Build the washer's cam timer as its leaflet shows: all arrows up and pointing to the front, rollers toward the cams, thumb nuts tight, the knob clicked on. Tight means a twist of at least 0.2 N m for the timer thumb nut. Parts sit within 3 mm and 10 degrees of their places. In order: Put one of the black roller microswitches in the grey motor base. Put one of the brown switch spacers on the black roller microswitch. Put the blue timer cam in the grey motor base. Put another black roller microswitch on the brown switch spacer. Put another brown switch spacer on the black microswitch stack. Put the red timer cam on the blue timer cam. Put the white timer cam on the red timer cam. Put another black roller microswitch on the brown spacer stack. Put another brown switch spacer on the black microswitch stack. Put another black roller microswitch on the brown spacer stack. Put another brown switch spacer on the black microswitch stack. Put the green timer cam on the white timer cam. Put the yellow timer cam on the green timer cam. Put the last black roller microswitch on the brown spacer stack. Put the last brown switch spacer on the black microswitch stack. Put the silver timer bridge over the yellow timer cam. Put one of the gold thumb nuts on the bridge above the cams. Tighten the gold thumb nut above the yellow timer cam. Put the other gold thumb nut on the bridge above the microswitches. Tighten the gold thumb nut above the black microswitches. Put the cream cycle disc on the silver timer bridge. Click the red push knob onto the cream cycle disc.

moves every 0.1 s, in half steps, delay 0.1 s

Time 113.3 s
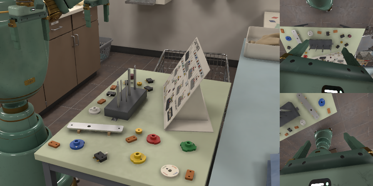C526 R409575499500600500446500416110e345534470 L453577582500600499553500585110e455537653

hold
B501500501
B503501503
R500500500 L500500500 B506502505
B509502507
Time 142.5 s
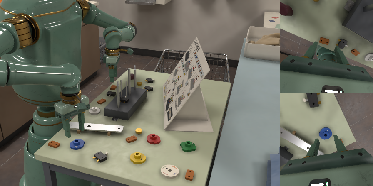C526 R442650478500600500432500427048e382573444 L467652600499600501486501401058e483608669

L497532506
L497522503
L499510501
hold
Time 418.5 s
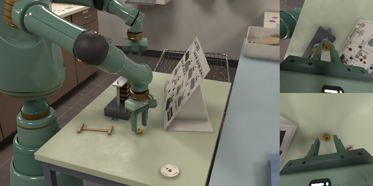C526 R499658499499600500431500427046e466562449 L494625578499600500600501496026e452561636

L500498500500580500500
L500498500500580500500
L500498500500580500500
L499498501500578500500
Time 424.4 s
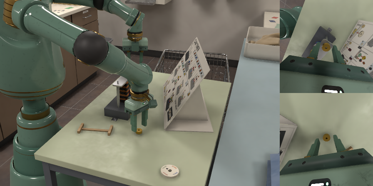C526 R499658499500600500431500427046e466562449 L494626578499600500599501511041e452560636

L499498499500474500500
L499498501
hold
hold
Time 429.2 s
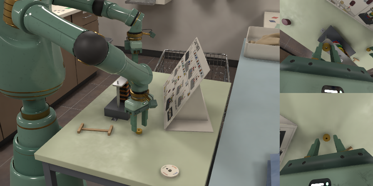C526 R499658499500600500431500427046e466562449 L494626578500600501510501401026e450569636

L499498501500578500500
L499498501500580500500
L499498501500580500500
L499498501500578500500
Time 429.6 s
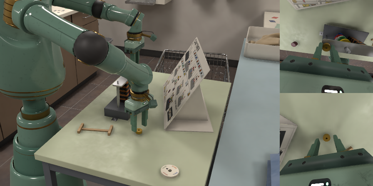C526 R499658499500600500431500427046e466562449 L494626578500600501452501412026e449572635

L499498501500578500500
L499498501500580500500
L499498501500566500500
L499498501500534500500
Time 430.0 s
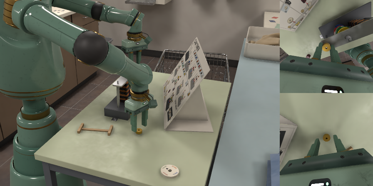C526 R499658499500600500431500427046e466562449 L494626578501600500411501454026e448574634

hold
hold
L499498501500500500515
hold
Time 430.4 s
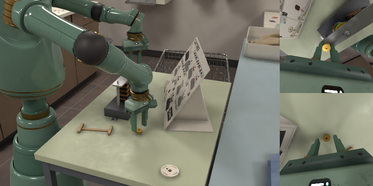C526 R499658499500600500431500427046e466562449 L494626578501600500405501468026e448575634

hold
L499500499
hold
hold
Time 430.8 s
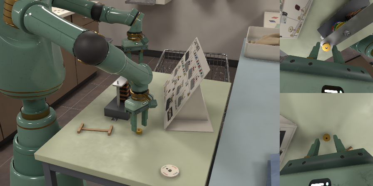C526 R499658499500600500431500427046e466562449 L494626578501600500405501468041e448575634

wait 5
L500498500500488500500
L500498500500464500500
L500500500500446500500
L499500501500438500500
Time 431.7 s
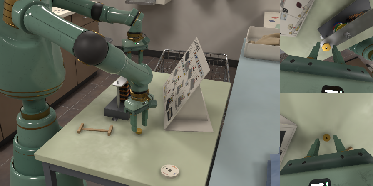C526 R499658499500600500431500427046e466562449 L494626578501600500410501457041e448574634

L499500501500438500500
L499498499500440500500
L499498499500438500500
L500498500500438500500
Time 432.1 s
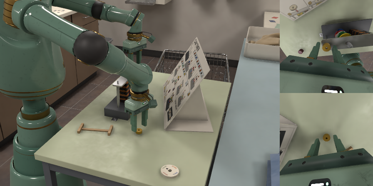C526 R499658499500600500431500427046e466562449 L494626578500600501439501421041e449572635

L499498501500440500500
L499500501500440500500
L500500500500438500500
L500498500500438500500
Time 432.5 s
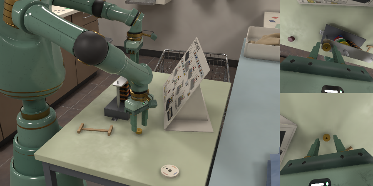C526 R499658499500600500431500427046e466562449 L494626578500600501481501402041e449570635

L499498499500438500500
L499498499500438500500
L497500500500440500500
L499500501500440500500
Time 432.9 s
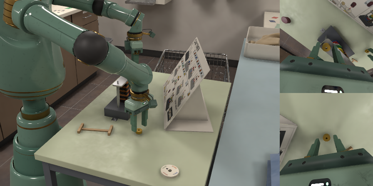C526 R499658499500600500431500427046e466562449 L494626578500600501527501404041e450567636

L500498500500438500500
L500498500501438499500
L499498499500438500500
L499500499500440500500
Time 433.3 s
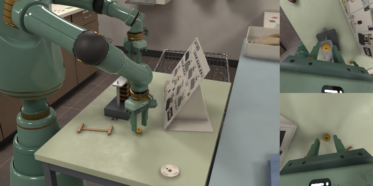C526 R499658499500600500431500427046e466562449 L494626578500600501568501426041e451565636

L500498500500440500500
L499498501500438500500
L499500501500438500500
L499500501500438500500
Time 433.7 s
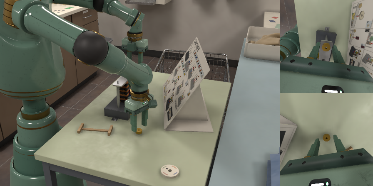C526 R499658499500600500431500427046e466562449 L494626578500600501593501464041e451562636

L499498501500440500500
L500498500500440500500
L499500499500438500500
L499498499500450500500
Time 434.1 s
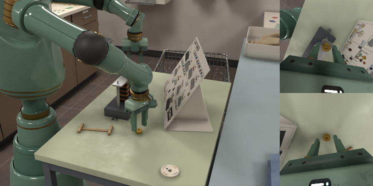C526 R499658499500600500431500427046e466562449 L494626578499600500600501510041e452560636

L499498501500474500500
L499500501
hold
hold
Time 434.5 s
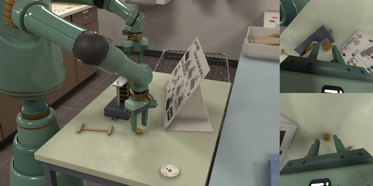C526 R499658499500600500431500427046e466562449 L494626578499600500594500533041e452559636

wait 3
L499498501500500500493
hold
L500498500500500500493
hold
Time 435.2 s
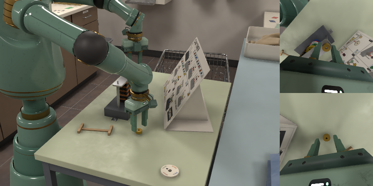C526 R499658499500600500431500427046e466562449 L494626578499600500595501533034e452559636

L500500500500500500493
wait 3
L499500501500500500493
L499500501500500500504
hold
hold
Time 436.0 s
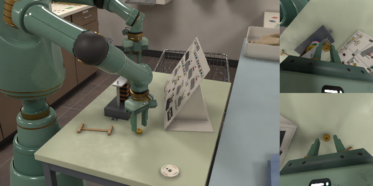C526 R499658499500600500431500427046e466562449 L494626578499600500595501533026e452559636

hold
hold
L500500500
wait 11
L499500499500516500500
L499500499500548500500
L500500500500570500500
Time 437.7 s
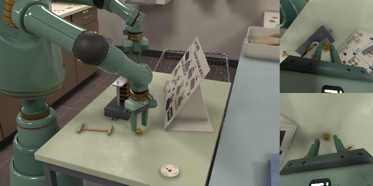C526 R499658499500600500431500427046e466562449 L494626578499600500597501523026e452559636

L500500500500578500500
L500498500500580500500
L500498500500580500500
L500498500500578500500
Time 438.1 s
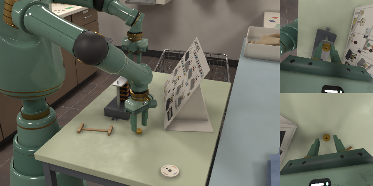C526 R499658499500600500431500427046e466562449 L494626578500600501594501466026e451562636

L497498500500580500500
L497498500500580500500
L497498500500580500500
L499498499500578500500
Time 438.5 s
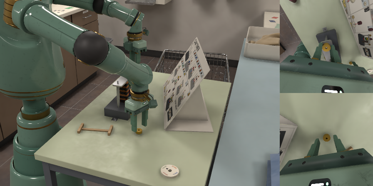C526 R499658499499600500431500427046e466562449 L494626578500600501558501419026e451565636

L499498499500580500500
L499498499500580500500
L499498501500580500500
L499498501500580500500
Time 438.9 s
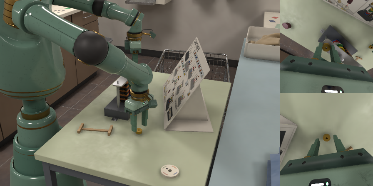C526 R499658499500600500431500427046e466562449 L494626578501600501503501400026e450568636

L499498501500580500500
L497498500500580500500
L497498500500580500500
L497498500500580500500
